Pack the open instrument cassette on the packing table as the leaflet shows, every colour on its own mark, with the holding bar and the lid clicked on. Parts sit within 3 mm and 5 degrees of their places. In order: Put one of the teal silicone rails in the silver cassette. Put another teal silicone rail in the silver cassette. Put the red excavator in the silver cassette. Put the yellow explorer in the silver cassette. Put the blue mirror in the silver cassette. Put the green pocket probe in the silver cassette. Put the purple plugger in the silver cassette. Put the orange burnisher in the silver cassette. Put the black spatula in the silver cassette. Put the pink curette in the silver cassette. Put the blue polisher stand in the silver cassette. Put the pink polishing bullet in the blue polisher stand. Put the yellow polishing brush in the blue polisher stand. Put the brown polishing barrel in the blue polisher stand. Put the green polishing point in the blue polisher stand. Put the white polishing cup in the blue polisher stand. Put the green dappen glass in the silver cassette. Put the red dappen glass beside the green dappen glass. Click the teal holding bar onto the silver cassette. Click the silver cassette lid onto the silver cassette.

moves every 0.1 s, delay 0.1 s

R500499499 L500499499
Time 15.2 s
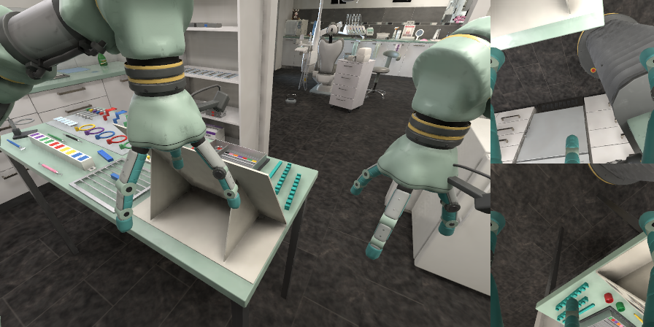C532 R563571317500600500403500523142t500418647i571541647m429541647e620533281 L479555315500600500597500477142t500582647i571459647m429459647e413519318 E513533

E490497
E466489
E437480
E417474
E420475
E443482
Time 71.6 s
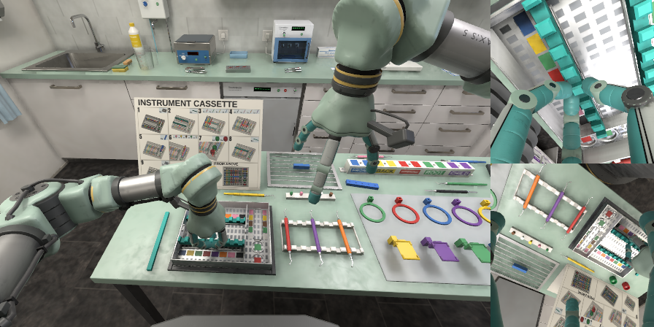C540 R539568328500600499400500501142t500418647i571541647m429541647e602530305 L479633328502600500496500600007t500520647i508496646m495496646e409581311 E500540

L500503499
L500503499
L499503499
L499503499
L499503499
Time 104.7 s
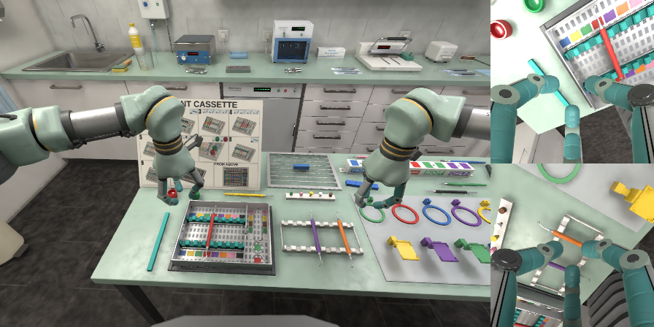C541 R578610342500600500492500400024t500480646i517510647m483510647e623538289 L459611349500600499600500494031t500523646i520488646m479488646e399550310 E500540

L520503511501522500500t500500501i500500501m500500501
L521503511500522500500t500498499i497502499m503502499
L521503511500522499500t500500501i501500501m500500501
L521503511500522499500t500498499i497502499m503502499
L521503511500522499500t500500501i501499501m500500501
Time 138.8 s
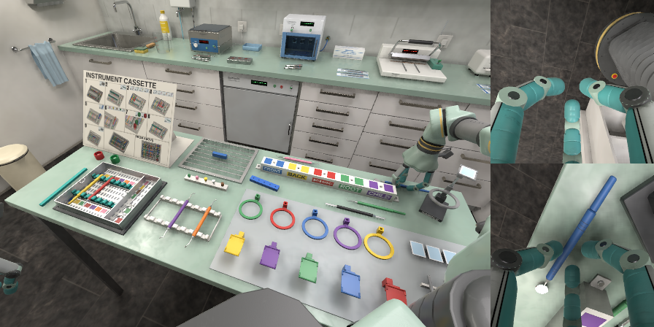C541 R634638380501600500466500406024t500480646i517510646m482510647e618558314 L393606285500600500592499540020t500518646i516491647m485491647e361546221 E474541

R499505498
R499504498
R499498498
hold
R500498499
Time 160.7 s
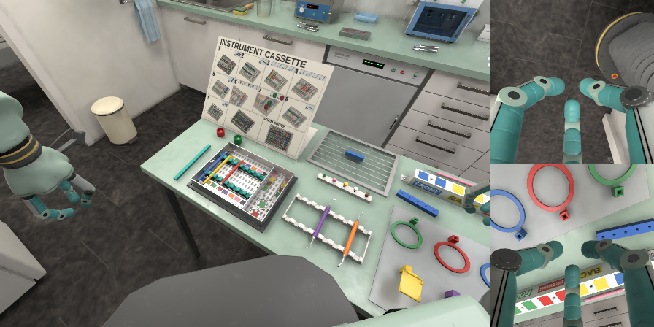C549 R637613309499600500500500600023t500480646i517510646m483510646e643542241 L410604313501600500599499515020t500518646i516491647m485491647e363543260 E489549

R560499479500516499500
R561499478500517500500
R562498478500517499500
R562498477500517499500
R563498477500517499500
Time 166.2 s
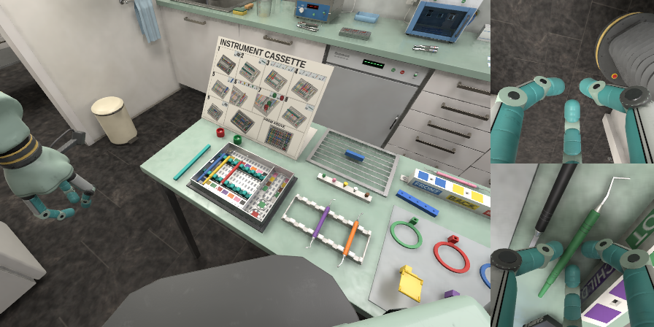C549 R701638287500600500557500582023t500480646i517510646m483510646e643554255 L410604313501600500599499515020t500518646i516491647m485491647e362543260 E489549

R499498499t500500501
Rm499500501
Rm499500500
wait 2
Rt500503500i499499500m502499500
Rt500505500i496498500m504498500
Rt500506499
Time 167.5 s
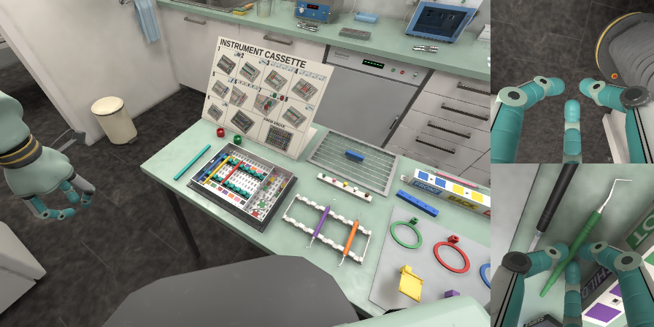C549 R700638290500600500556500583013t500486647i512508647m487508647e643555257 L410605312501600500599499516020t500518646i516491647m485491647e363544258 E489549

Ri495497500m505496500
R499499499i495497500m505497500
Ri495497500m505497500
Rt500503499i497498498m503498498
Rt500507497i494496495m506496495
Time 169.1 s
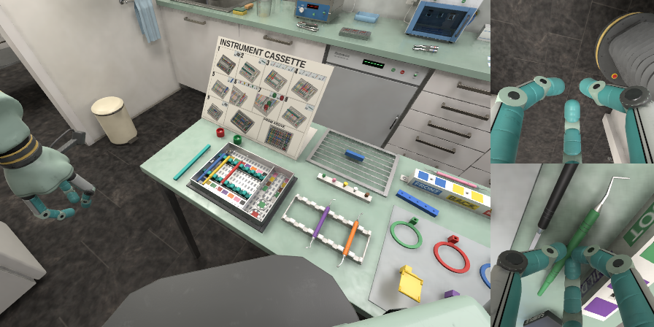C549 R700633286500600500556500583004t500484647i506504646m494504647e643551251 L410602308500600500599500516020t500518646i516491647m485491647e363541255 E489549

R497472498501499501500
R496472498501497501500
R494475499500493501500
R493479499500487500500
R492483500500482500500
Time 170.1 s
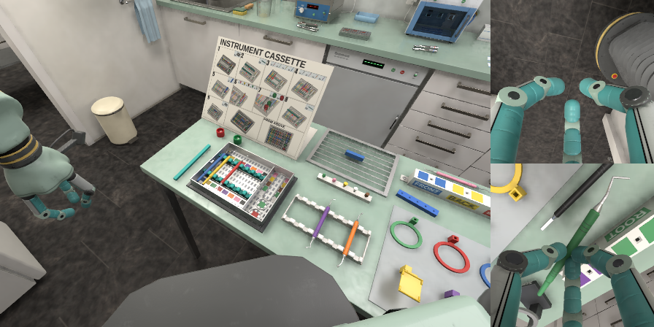C549 R697619287500600500530500595004t500484647i506504646m494504647e643544244 L410604313500600500599500515020t500518646i516491647m485491647e362543260 E489549

R495491499500490500500
hold
hold
hold
hold
R494498502501497500500
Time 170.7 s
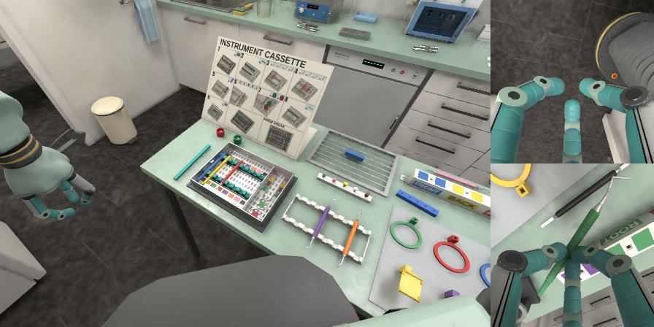C549 R695617288500600500517500599004t500484647i506504646m494504647e643543243 L410604313500600500599499515020t500518646i516491647m485491647e362543261 E489549

R488497504501493500500e500501493
R479496507500488500500
R472496509500485500500
R466497511500481500500
R463498513500479500500
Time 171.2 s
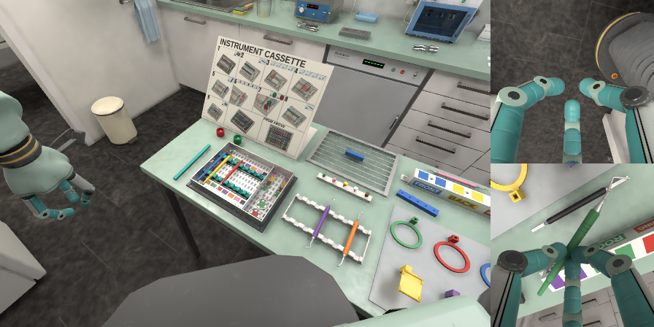C549 R688616291500600500503500600004t500484647i506504646m494504647e643542240 L410604313500600500599500515020t500518646i516491647m485491647e362543260 E489549

R461497513500477500500
R461496513500477500500
R460496512500477500500
R460496512500477501500
R459496512500477501500e500499498
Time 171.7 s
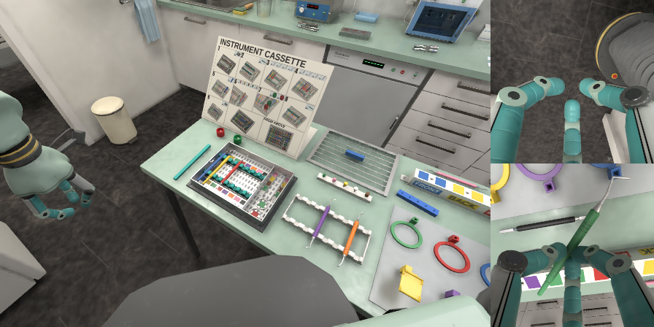C549 R672615297500600500471500596004t500484647i506504646m494504647e642538236 L410604313500600500599500515020t500518646i516491647m485491647e362543261 E489549

R459496513501476501500
R460496513501477500500
R461497513500477500500
R461496514500477500500
R461496514500477500500
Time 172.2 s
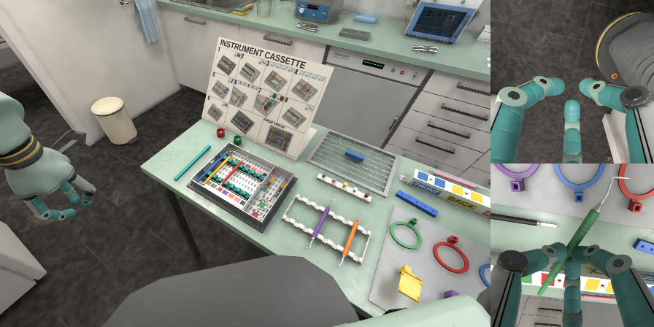C549 R657616304500600500442500581004t500485647i506504646m494504647e643539237 L410606312500600500599500516020t500518646i516491647m485491647e363544259 E489549

R460496514500477500500
R459496514500477500500
R458496515500477501500
R458496515500477501500
R459496515500477501500
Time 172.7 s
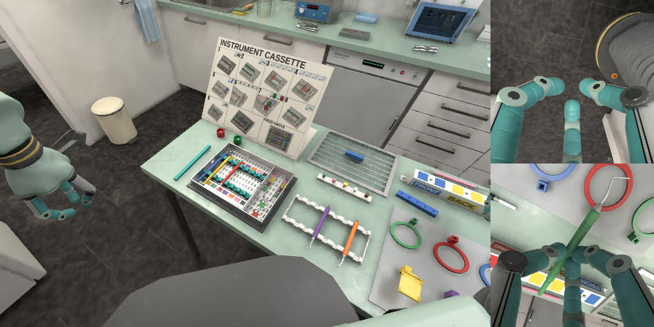C549 R640615311500600500418500557004t500485647i506504646m494504647e643539242 L410606312500600500599500516020t500518646i516491647m485491647e363544258 E489549

R459497514501476500500e501511521
R459497513501476500500
R459498514501477500500
R461497513500477500500
R462497513500477500500
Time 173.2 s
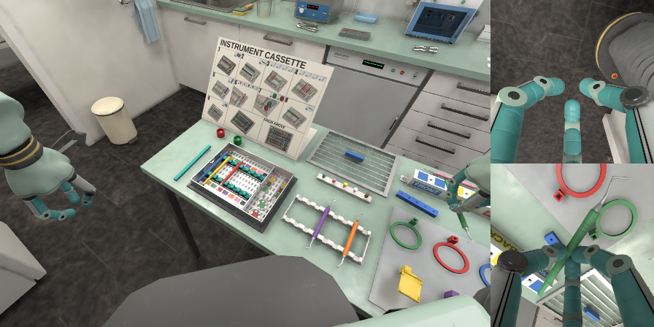C549 R623614317500600500403500526004t500485647i506504646m494504647e643542250 L410606312500600500599500516020t500518646i516491647m485491647e363544258 E489549

R462496513500477500500
R461497513500477500500
R460496513500477500500
R459495512500477500500
R459495512500477500500
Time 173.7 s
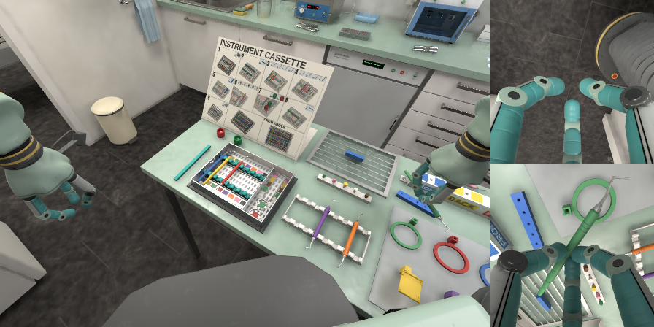C549 R605613324500600500401500488004t500485647i506504646m494504647e642548262 L410606311500600500599500516020t500518646i516491647m485491647e363544258 E489549

R459496512500477500500
R460498512500477500500
R460500511500477500500
R460501511501477500500m507498496
R501499498500501500500t500500502i498500501m503500501
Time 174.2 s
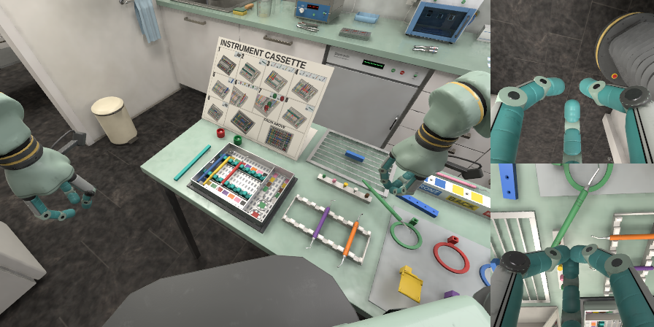C549 R588613329500600500410500456000t500489645i506502646m494502646e638557277 L410606311501600500599499516020t500518646i516491647m485491647e363544258 E489549

Rt500501502i497500501
Rt500503501m503500500
Rt500505500
Rt500506500
Rt500502499i495498498m504498498
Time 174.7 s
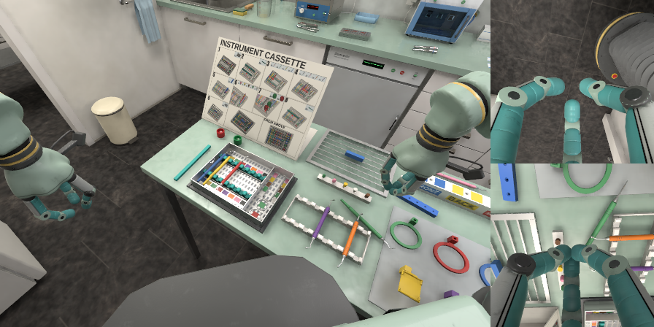C549 R590613328500600500408500460000t500491647i507503648m493503648e638557277 L410605311500600500599499516020t500518646i516491647m485491647e363544258 E489549

Rt500505497i491495495m509495495
Rt500506496i490495494m510495494
Rt500507497i490495494m510495494
R500498498t500507497m510495494
hold
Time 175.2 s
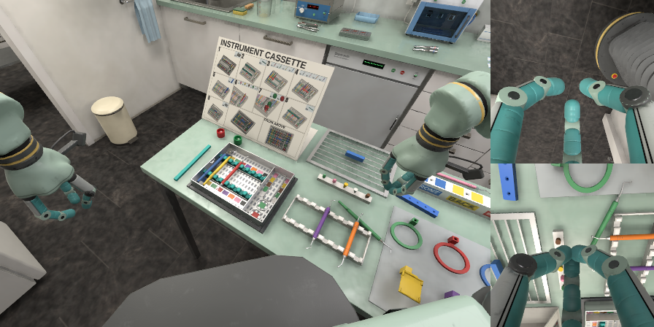C549 R590613328500600500408500460000t500492647i506503648m494503648e638557277 L410606311501600500599499516020t500518646i516491647m485491647e363544258 E489549

hold
R498499499500497500500
R497500498500493500500t500505497i492496495m508496495
R496500495500489501500t500506497i491495495m510495495
R495501493500485501500i491495494m510495494
R494500492500482502500t500504498i493497496m507497496
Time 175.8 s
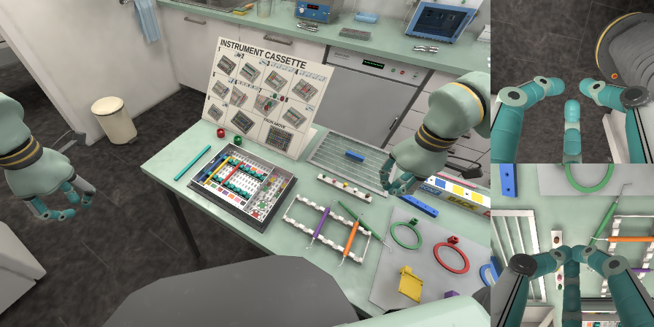C549 R590613328500600500410500456000t500492647i506503648m494503648e638557277 L410606311501600500599499516020t500518646i516491647m485491647e363544258 E489549

R493500492500479502500t500501499i499500498m501500498
R492500492500478502500t500498500i503502499m497502499
R492501492500478502500
R492501492500478502500t500497500i503502499m497502499
R492501491500478502500t500497500i503502500m497502500
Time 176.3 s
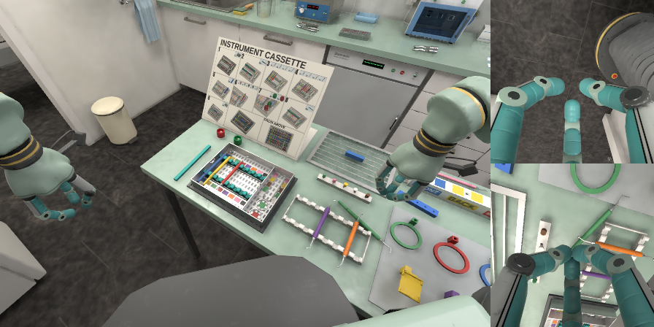C549 R587613325497600499428498430002t500490647i508504647m492504647e638557276 L410606311501600500599499516020t500518646i516491647m485491647e363544258 E489549

R493501490500478502500
R493501490500478502500t500498500i502501500m498501500
R493501491501478502500
R492500491500478502500t500498500i502501500m498501500
R492500491500478502500
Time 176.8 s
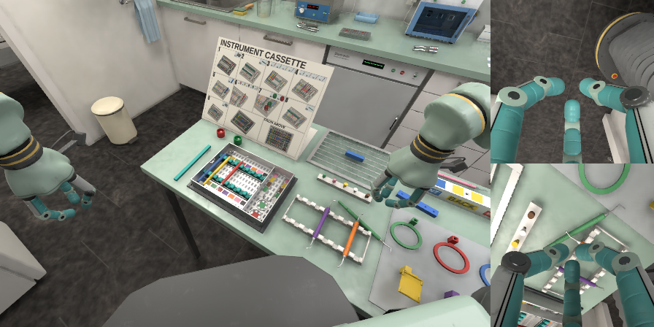C549 R584614322495600498452496413009t500487647i511506646m489506647e639557276 L410606311501600500599499516020t500518646i516491647m485491647e363544258 E489549

R492500491500478502500t500498500i502501500m498501500
R492501491500477502500
R492501491500477502500t500498500i502501500m498501500
R491501492500478502500t500499500i501501500m499501500
R491501492500478502500t500498500i502501500m499501500
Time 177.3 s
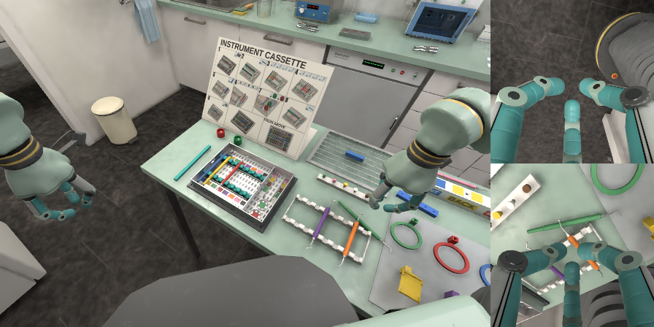C549 R580615318493600496486495401015t500484647i513508646m487508647e639557276 L410606311501600500599499516020t500518646i516491647m485491647e363544258 E489549

R491502493500478502500t500499500i501501500m499501500
R491502493500478502500t500498500i501501500m498501500
R492502493500478502500t500499500
R493501492500478502500t500498500i502501500m498501500
R494501492500478502500
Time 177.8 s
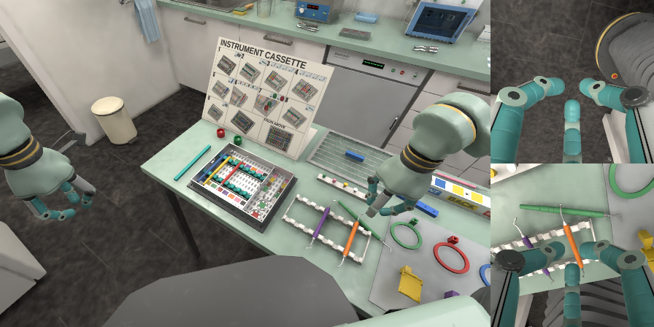C549 R576616316492599493519495402019t500482647i515509646m485509647e638558278 L410606311501600500599499516020t500518646i516491647m485491647e363544258 E489549

R494500492500478502500t500498500i502501500
R494501493500478502500t500499500
R493501493500478502500t500499500i501501500m498501500
R493502493500478502500t500499500
R493503493501478502500i501501500
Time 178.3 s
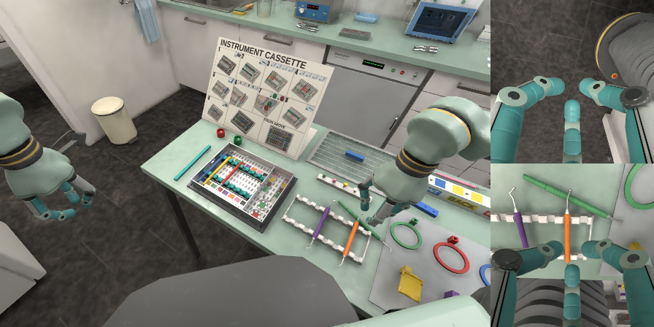C549 R574617313492599491549496413023t500480647i517510646m483510647e637559279 L410606311501600500599499516020t500518646i516491647m485491647e363544258 E489549

R493507491501478502500t500499500
R491511489501478502500i501500500
R491517488501480502500
R491521488501483502500
R493521490501487501500
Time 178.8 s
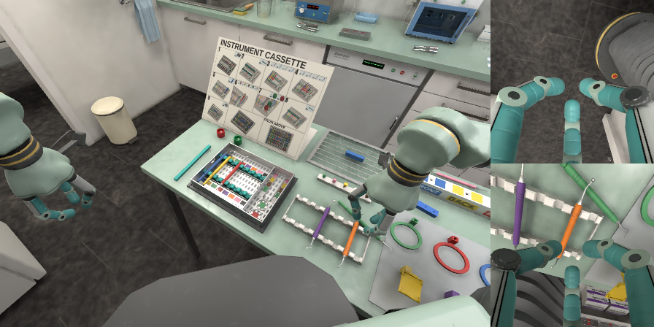C549 R571620310492599489572498431026t500479647i518511647m482511647e636562281 L410606311501600500599499516020t500518646i516491647m485491647e363544258 E489549

R495517492501490501500
R497510495
hold
hold
hold
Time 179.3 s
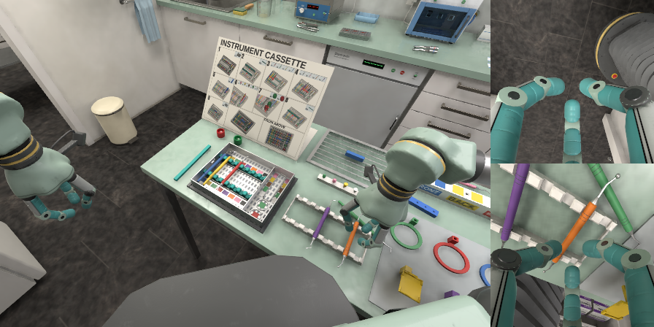C549 R568628307493599489583500444026t500479647i518511647m482511647e636564282 L410606311501600500599499516020t500518646i516491647m485491647e363544258 E489549

hold
hold
R501499499
R501499500
hold
hold
R500499499
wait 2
R500500498
R500501498
R499502497
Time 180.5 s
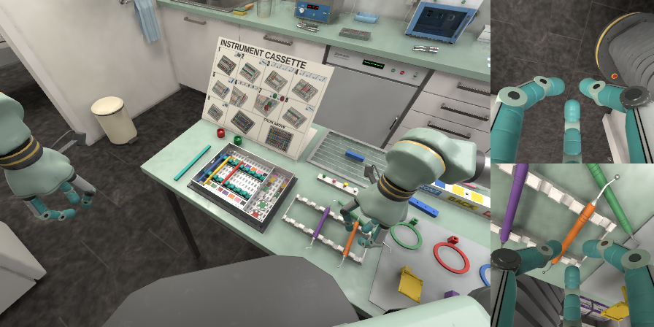C549 R569628307492599489583500444026t500479647i518511647m482511647e636564281 L410606311501600500599499516020t500518646i516491647m485491647e363544258 E489549

R498503496
R498504495
R498505495
R498506496
R498506497
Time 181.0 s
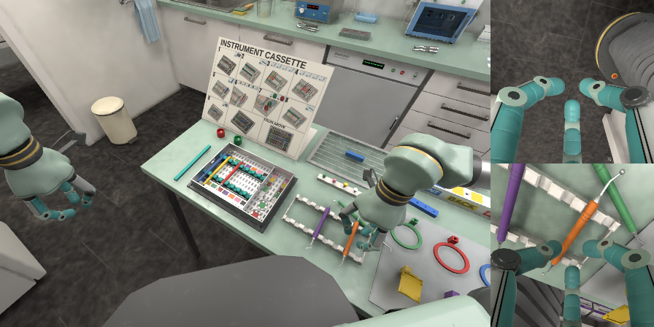C549 R568630305492599489583500444026t500479647i518511647m482511647e636565281 L410606311501600500599499516020t500518646i516491647m485491647e363544258 E489549

R499507498
R500506498t500501500i499499500m501499500
R500506499
R500505499i499500500m501500500e498500503
R500505499
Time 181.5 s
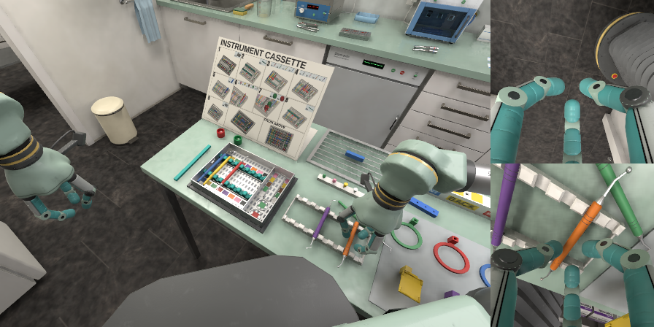C549 R568633305492599489583500444024t500480647i518510647m482510647e635566282 L410606311501600500599499516020t500518646i516491647m485491647e363544258 E489549

R500505500
R500504500
R500503499
R500501498
hold
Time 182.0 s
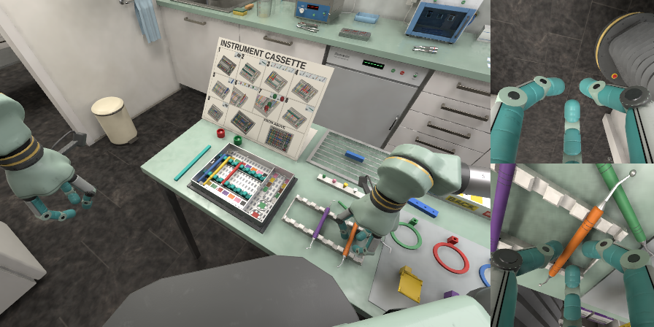C549 R568636305492599489583500444024t500480647i517510646m483510647e635567282 L410606311501600500599499516020t500518646i516491647m485491647e363544258 E489549

hold
R500499499
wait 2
Rt500505500i496497500m504497500
hold
Rt500505500i496497500m504497500
Rt500501500i496497500m505497500
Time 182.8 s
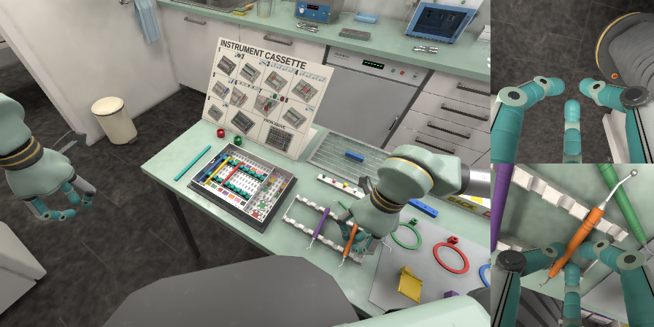C549 R568636305492599489583500444018t500483647i515509647m485509647e635567282 L410606311501600500599499516020t500518646i516491647m485491647e363544258 E489549

Ri496498500
Ri495498500m505497500
Ri495497500m505497500
Ri495497500m505497500
Ri495496499m505497499
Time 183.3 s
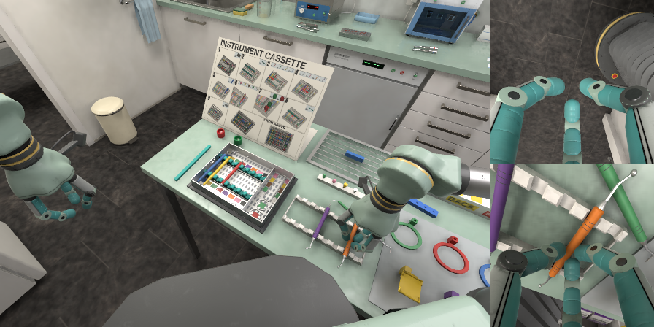C549 R568636305492599489583500444009t500484647i509506647m491505647e635567282 L410606311501600500599499516020t500518646i516491647m485491647e363544258 E489549

Rt500503499i497498498m503498498
Rt500507497i494496495m506496495
Rt500510496i490494493m510494493
Rt500510495i489493493m511494493
Ri490494494
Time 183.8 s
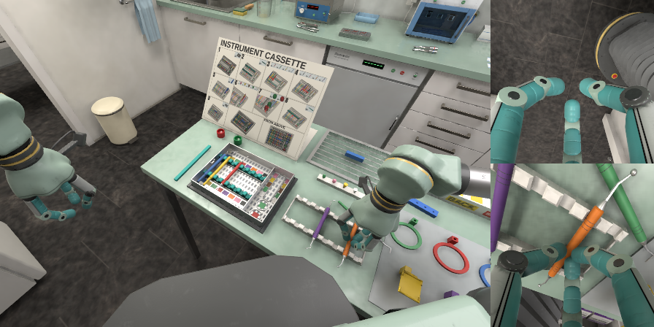C549 R568636305492599489583500444003t500485647i506504646m494504646e635567282 L410606311501600500599499516020t500518646i516491647m485491647e363544258 E489549

hold
Rt500506498i493496496m507496496
Rt500505498i494496497m506496497
hold
Rm506496496
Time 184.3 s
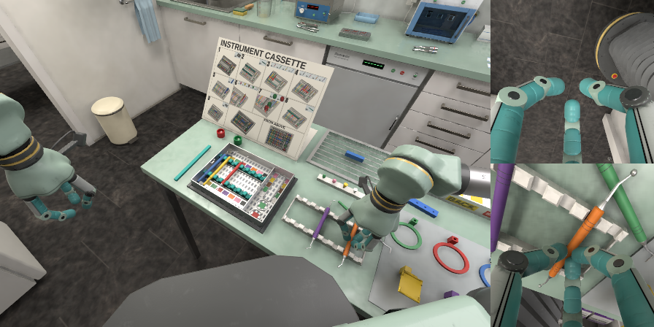C549 R568636305492599489583500444003t500485647i506504646m494504646e635567282 L410606311501600500599499516020t500518646i516491647m485491647e363544258 E489549

hold
R500498499
R500495499
R499490499
R497485500
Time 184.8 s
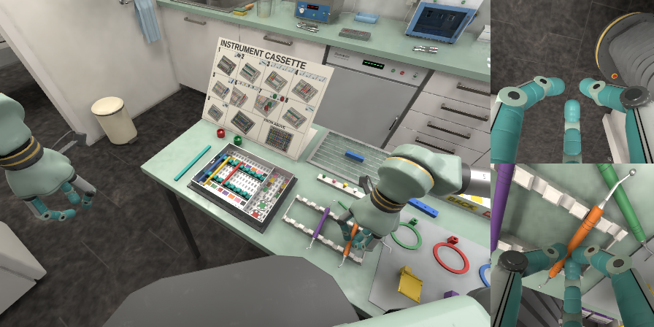C549 R568635305492599489583500444003t500485646i506504646m494504646e635566282 L410606311501600500599499516020t500518646i516491647m485491647e363544258 E489549

R493485503i494496496
R487489507
R482494512
R478498514
R477499515
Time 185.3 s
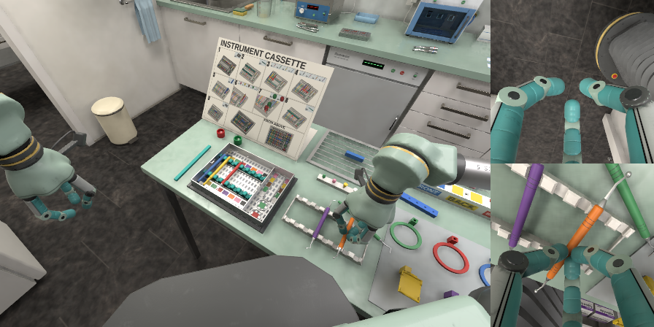C549 R564631307492599489583500444003t500486646i506504646m494504646e633568286 L410606311501600500599499516020t500518646i516491647m485491647e363544258 E489549

R476499514
R477498514
R477498515
R477498516
R477498516
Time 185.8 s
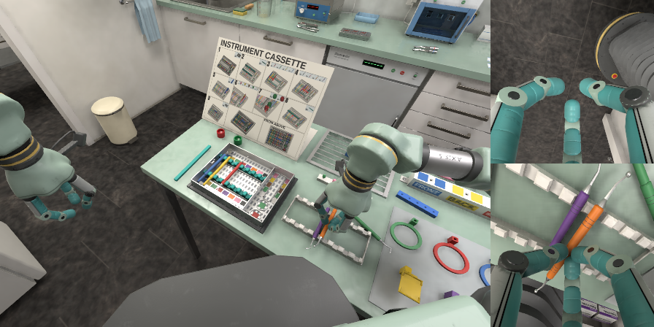C549 R554631314492599489583500444003t500486646i506504646m494504646e625573297 L410606311501600500599499516020t500518646i516491647m485491647e363544258 E489549

R477498515
R477498516
R479500515
R482502512
R487505508
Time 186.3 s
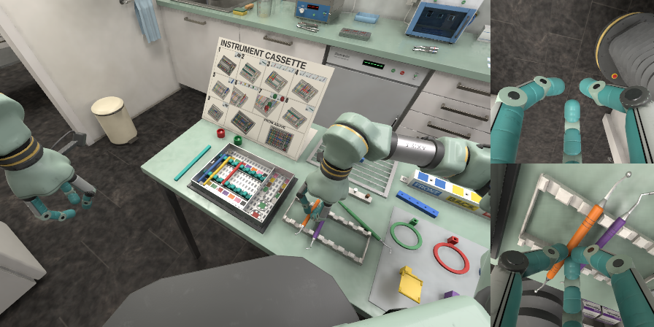C549 R544631322493599489583500444002t500486646i506504646m494503646e616577306 L410606311501600500599499516020t500518646i516491647m485491647e363544258 E489549

R493507503
R497507501
hold
R500501499
hold
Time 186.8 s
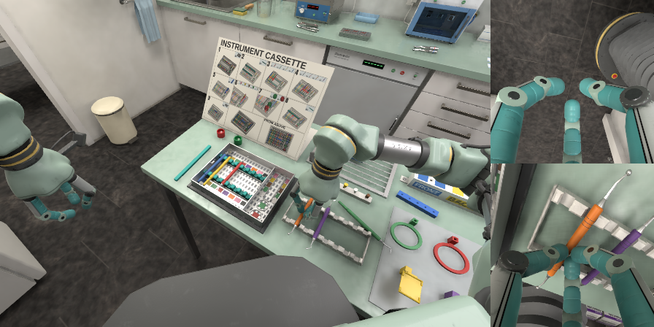C549 R541634323493599489583500444002t500486646i506504646m494503646e613579308 L410606311501600500599499516020t500518646i516491647m485491647e363544258 E489549

Rt500503499i493497496m508497496
Rt500499502i499501501m501501501
Rt500502502i497500501m502500501
Rt500503501
Rt500505500
Rt500506499
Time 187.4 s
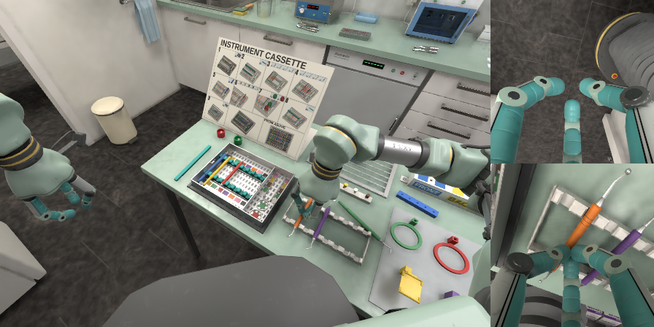C549 R541634323492599489583500444001t500490647i507503648m493503647e613579308 L410606311501600500599499516020t500518646i516491647m485491647e363544258 E489549

Rt500504498i494497497m506498497
R501495499t500507496i489494494m511494494
R502488499t500510494i486491491m515492491
R504479500500501500500i486492491
R508472501500502500500
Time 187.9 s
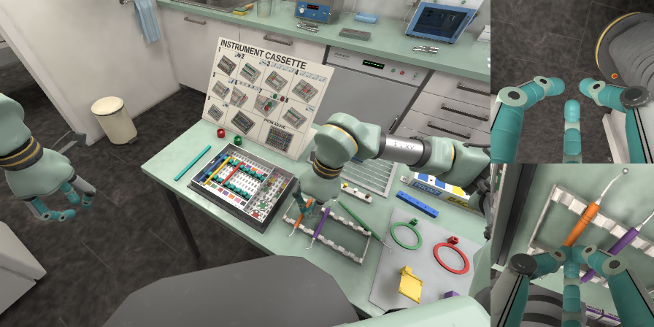C549 R541632323492599489583500444000t500492647i506503648m494503647e613578308 L410606311501600500599499516020t500518646i516491647m485491647e363544258 E489549

R513474502500507499500t500508496i488494493m512494493
R518481503501513498500t500505498i493497496m507497496
R522490502501518497500t500498500i502501499m498502499
R524495502502520497500
R525498502502521497500t500496500i505503499m496503499
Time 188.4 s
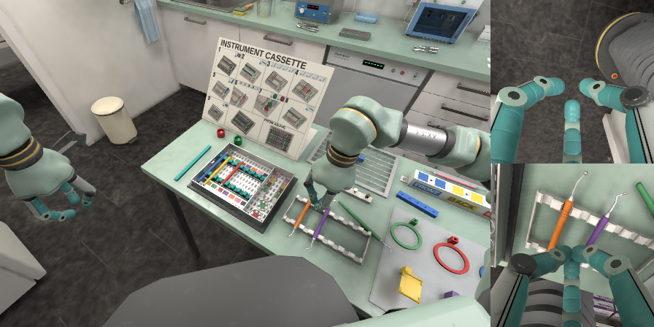C549 R548624325493599491573499432001t500491647i507504647m493504647e617573306 L410606311501600500599499516020t500518646i516491647m485491647e363544258 E489549

R525499501502521497500t500499500i502501500m499501500
R525499502501521497500t500496500i504503500m496503500
R525499503502520497500t500499500i501501500m499501500
R525499504502521497500t500496500i504502500m496502500
R526500504502521497500t500499500i501500500m499500500
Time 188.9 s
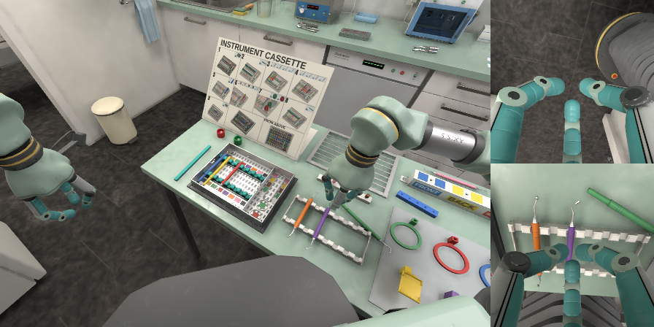C549 R557624326495600495552498415009t500487647i511506647m489506646e624571299 L410606311501600500599499516020t500518646i516491647m485491647e363544258 E489549

R526499503501521497500t500496500i504502500m496502500
R527500502501521497500t500499500i501501500m499501500
R526500501502521497500t500496500i504502500m496502500
R524501499502520497500t500499500i501501500m499501500
R520506499502517498500t500497500i503502500m497502500
